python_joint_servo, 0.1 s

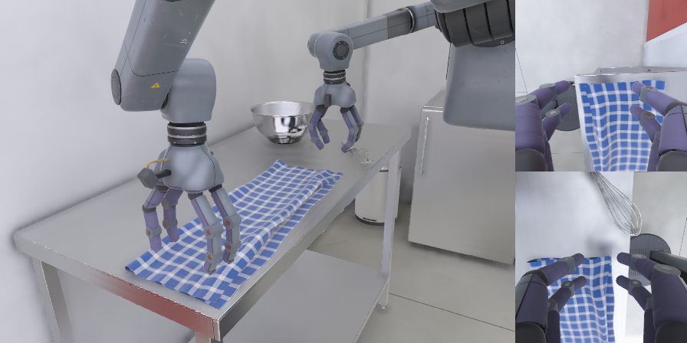R joints 86 69 -100 121 -102 84 53, 447 -226 98, 0 -10 -99, -100 0 0, 53, tips 22 -36 176, 22 36 176, -22 36 176, -22 -36 176. L joints -14 120 -15 117 -80 54 21, 440 418 96, 0 10 -99, 100 -7 0, 103, tips 22 60 176, 22 -62 176, -22 -63 176, -22 63 176. Torso joints 755. Camera 16 858 453, 51 -78 -35, -85 -53 -4
right.servo_j([1.505, 1.203, -1.743, 2.110, -1.774, 1.466, 0.932])
right.gripper.move(0.053)
right.move_thumb(0.022, -0.036, 0.176)
right.move_index(0.022, 0.036, 0.176)
right.move_middle(-0.022, 0.036, 0.176)
right.move_ring(-0.022, -0.036, 0.176)
left.servo_j([-0.248, 2.092, -0.255, 2.039, -1.396, 0.942, 0.368])
left.gripper.move(0.103)
left.move_thumb(0.022, 0.060, 0.176)
left.move_index(0.022, -0.062, 0.176)
left.move_middle(-0.022, -0.063, 0.176)
left.move_ring(-0.022, 0.063, 0.176)
torso.move(0.755)

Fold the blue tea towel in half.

right.servo_j([1.485, 1.107, -1.732, 2.042, -1.762, 1.446, 0.960])
right.gripper.move(0.064)
right.move_thumb(0.022, -0.042, 0.176)
right.move_index(0.022, 0.042, 0.176)
right.move_middle(-0.022, 0.042, 0.176)
right.move_ring(-0.022, -0.042, 0.176)
left.servo_j([-0.396, 2.071, -0.093, 2.008, -1.400, 0.959, 0.427])
left.gripper.move(0.080)
left.move_thumb(0.022, 0.049, 0.176)
left.move_index(0.022, -0.049, 0.176)
left.move_middle(-0.022, -0.051, 0.176)
left.move_ring(-0.022, 0.051, 0.176)
